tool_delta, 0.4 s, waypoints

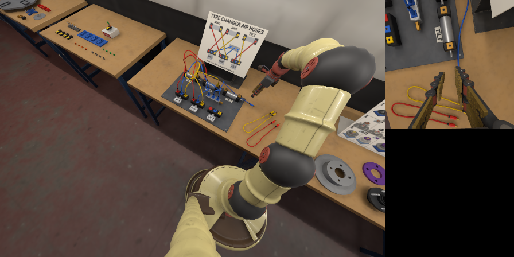R 423 697 581, -12 99 10, 64 0 77, 25. Base. Camera 855, 0 91 42, 100 0 0

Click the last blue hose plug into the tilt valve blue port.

R490534538499462492500 B500500500
